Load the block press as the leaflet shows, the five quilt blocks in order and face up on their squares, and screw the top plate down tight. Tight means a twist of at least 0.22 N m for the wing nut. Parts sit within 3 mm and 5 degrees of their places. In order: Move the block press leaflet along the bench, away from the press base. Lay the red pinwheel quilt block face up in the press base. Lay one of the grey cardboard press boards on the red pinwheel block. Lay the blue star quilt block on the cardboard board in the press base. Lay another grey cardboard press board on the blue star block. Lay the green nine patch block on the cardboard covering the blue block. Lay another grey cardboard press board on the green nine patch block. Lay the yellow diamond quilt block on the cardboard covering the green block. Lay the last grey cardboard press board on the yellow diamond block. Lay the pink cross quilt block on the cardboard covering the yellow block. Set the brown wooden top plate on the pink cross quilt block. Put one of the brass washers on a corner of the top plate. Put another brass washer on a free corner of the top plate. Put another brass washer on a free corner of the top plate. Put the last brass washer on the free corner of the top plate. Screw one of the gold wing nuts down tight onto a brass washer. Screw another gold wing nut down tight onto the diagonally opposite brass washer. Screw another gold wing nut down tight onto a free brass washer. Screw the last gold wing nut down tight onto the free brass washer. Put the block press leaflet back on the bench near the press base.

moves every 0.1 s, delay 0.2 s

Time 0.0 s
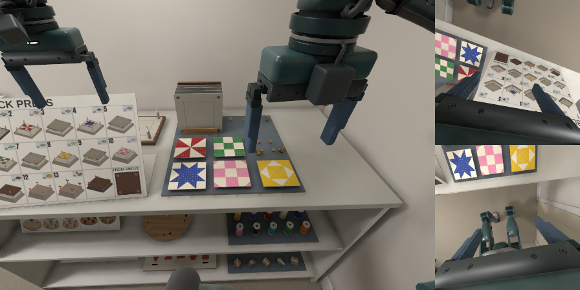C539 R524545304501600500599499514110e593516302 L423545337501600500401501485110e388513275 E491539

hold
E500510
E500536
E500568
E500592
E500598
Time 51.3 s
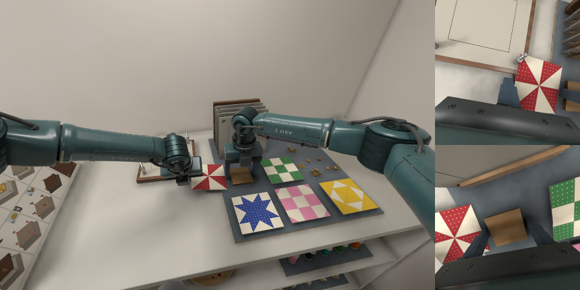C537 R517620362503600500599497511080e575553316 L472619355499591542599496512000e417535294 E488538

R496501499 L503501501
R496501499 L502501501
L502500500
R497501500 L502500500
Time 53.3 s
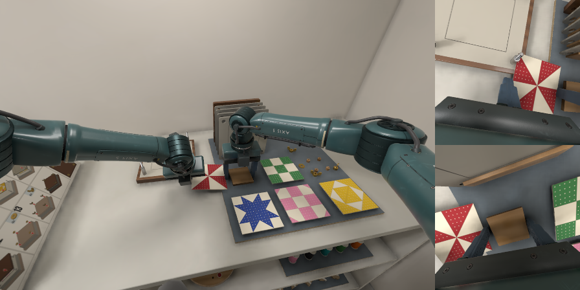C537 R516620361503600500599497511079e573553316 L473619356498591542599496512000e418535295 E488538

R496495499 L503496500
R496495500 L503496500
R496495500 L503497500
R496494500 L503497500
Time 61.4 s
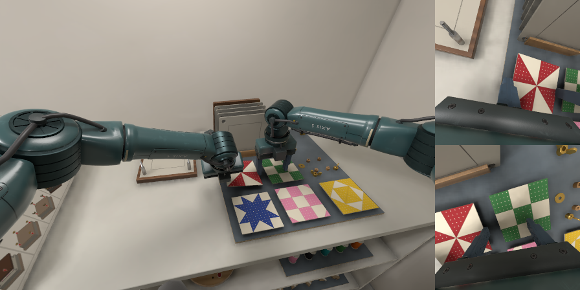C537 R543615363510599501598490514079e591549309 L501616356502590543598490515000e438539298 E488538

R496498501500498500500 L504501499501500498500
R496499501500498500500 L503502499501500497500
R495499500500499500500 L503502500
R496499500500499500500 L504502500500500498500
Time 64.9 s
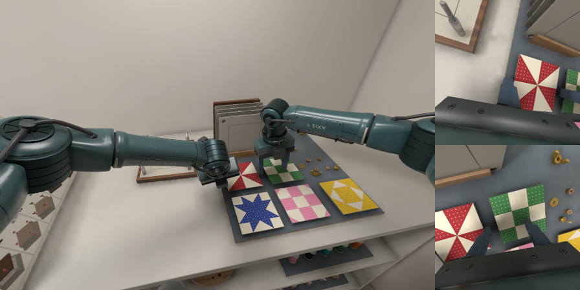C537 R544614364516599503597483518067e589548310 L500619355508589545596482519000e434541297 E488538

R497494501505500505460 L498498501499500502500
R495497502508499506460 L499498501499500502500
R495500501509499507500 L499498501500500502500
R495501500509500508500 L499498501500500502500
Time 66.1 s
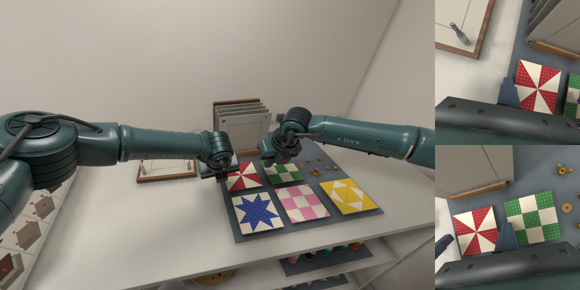C537 R539610365490593535598504517000e603549300 L498616356501590543598490520000e437539298 E488538

R494505499502500501500 L500496500
R495506499 L501496500
R496504499
R497502500
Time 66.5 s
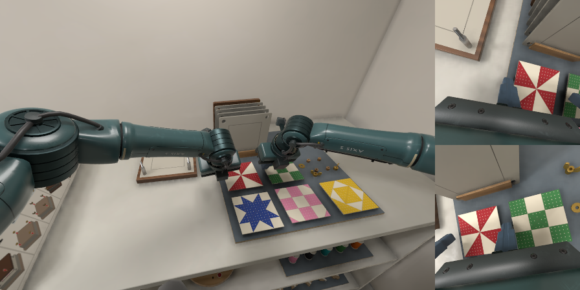C537 R536612365486591540598507518000e604551299 L498615357499590543598492520000e437538298 E488538

hold
hold
hold
hold
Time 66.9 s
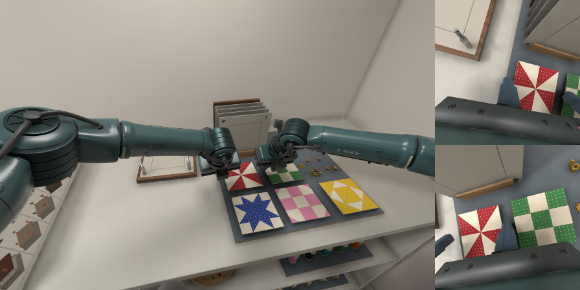C537 R535613364486591540598507518000e603551299 L498614357499590543598492520000e437538298 E488538

hold
R500502500 L501501500
R499503500 L502502500
R498505500500500501500 L504504500
R498506500 L504505500
R499506500 L503505499
R499506500 L502505499
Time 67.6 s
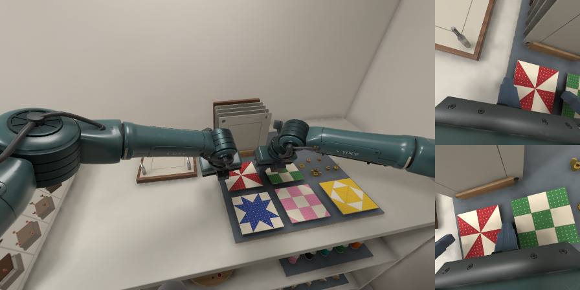C537 R534614364485591540598508518000e603552300 L499615357499590543598492520000e438538298 E488538

R499506500 L501506500
R500506499 L500506500
R500505499 L500505500
R500504499 L501504500
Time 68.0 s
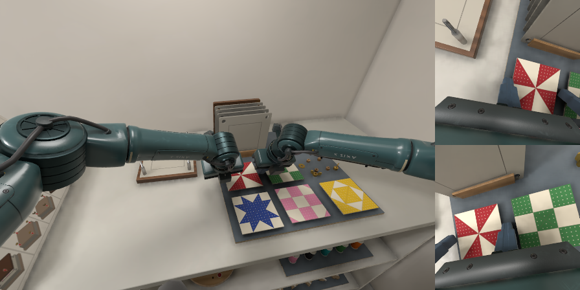C537 R534617364485591540598508518000e603553300 L500618357499590543598492520000e439540298 E488538

R500502500
L500501500
hold
hold
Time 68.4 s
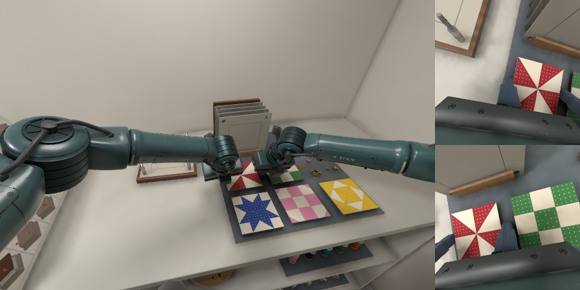C537 R534619364485591540598508518000e602554300 L500619357499590543598492520000e440541298 E488538

R498500500 L501500500
R496500499 L504500501
R494500499 L506500501
R493500498 L508500501
R491500498500500501500 L509500501
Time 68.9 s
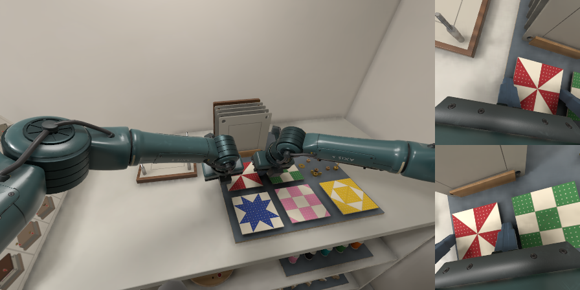C537 R533619364485591540598508518000e602554300 L500619357499590543598492520000e441541298 E488538

L508500500
R492500498
L507500499
hold
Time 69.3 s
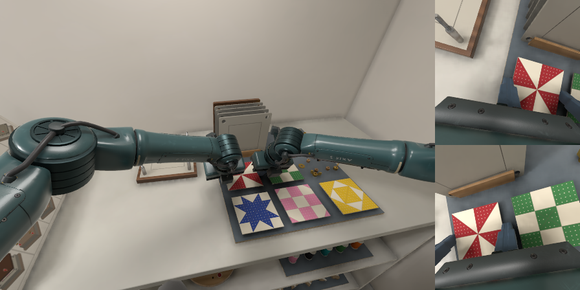C537 R533619364487591540598506517000e601554301 L501619357497590543598493521000e442542298 E488538

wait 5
R492499498
hold
R491498498 L507498499
R491497498 L506497499
R490495497 L506495499
R490493497 L506493499
R489492497 L505492499
R489492497 L505492499
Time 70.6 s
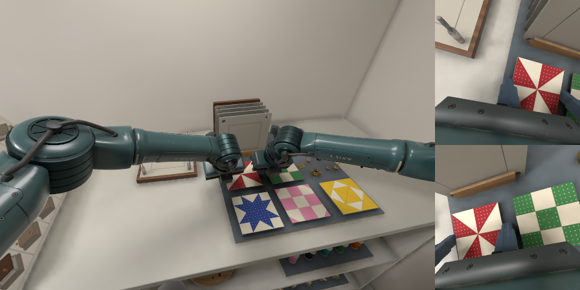C537 R533618364487591540598506517000e601554301 L500618357497590543598494521000e441541298 E488538

R488492497 L504491499
R488491498 L504491499
R486491498 L502491498
R485492497 L501492499
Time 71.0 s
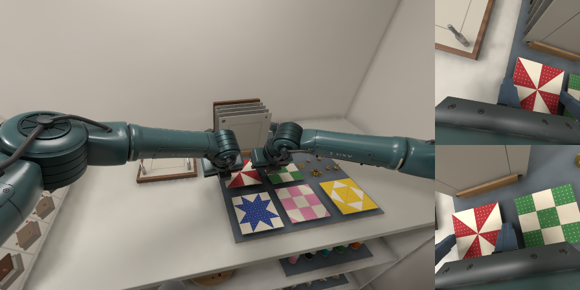C537 R532615364487591540598506517000e601553301 L499615357497590543598494521000e440539298 E488538

R485493497 L500492499
R484493498 L500493499
R483493498 L499494499
R483494498 L498494499
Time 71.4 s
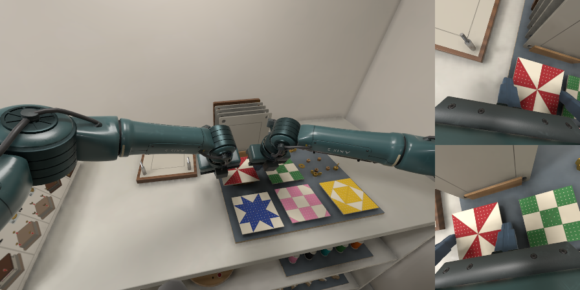C537 R529612364487591540598506516000e600552302 L496612357497590543598494521000e437537297 E488538

R483495498 L498494500500502498500
R483496498 L497494500
R483496498 L497495499
R483495498 L497495499
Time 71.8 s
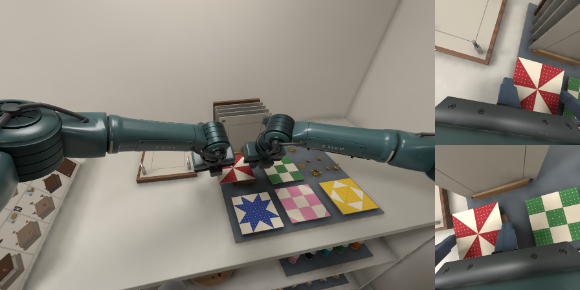C537 R525610364487591540598506517000e597552304 L492610357497590543598494521000e433535297 E488538

R483495498500499502500 L497495500
R484495498 L497495500
R484495498 L497495499
R484495498 L497495499
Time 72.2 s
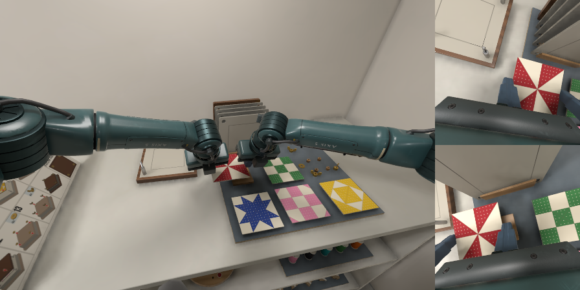C537 R521608364487591540598506516000e594551307 L488609357497590543598494520000e429534297 E488538

R484495498 L497495500
R484495498500499502500 L496495500500502498500
R484495498 L496495500
R484495498 L496495500
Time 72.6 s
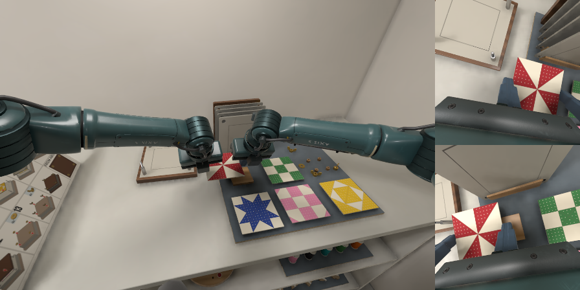C537 R517607364487591540598506516000e591551308 L484607357497590543598494520000e425532296 E488538

R484495498 L496496500
R484495498 L496495499
R484495499 L496495499
R485495499 L496495500
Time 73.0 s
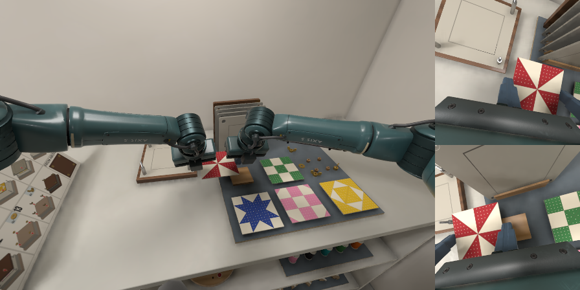C537 R513605363487591540598507516000e588551310 L480606357498590543598493519000e421531295 E488538

R485495498 L496495500
R484495497500500502500 L496495499
R484495497 L496495499
R485495498 L496495500
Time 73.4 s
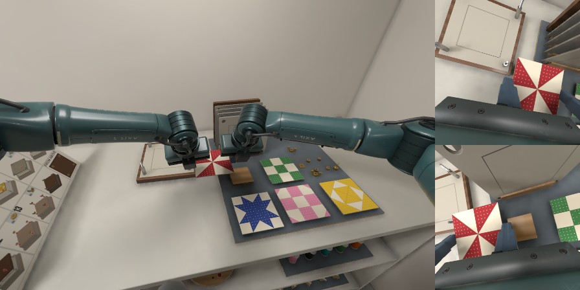C537 R509603364487591540598507516000e585550312 L476604357498590543598493519000e417530294 E488538

R485495499 L496495500
R484495499 L496496500500502498500
R485496498 L496496500
R486496498 L497496500
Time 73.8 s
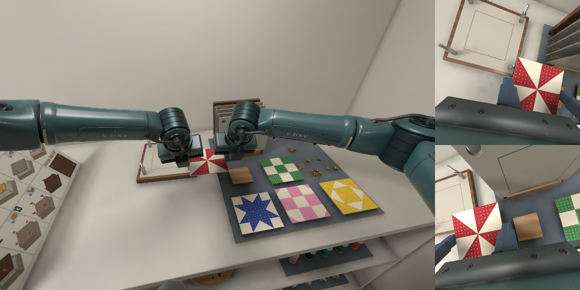C537 R505601363488591540599507515000e581550314 L472602357498590543598493519000e414529292 E488538

R487496498 L498496500
R487496498 L499496500
R488497498 L501496500
R489497498 L502497500
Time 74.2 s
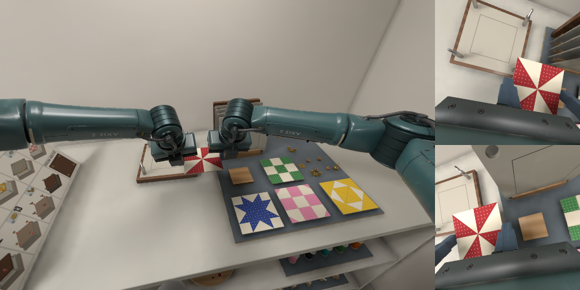C537 R501600363488591540599507515000e578549315 L468601357498591542598493519000e411528291 E488538

R489498498 L504497499
R490498498 L505498499
L506498500
hold
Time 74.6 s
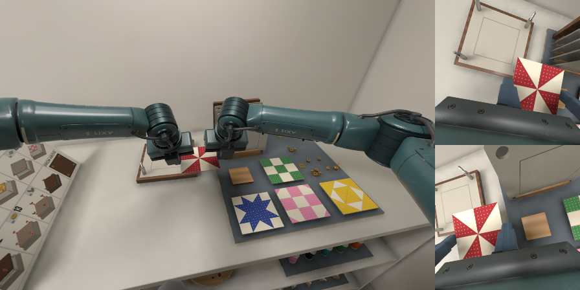C537 R499599363488591540599507515000e576549316 L466600357498591542598493519000e409528290 E488538

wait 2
L507499500
R492499498 L506499500
R490499499 L505499501
R489499501 L504499502
R488499502 L503499504
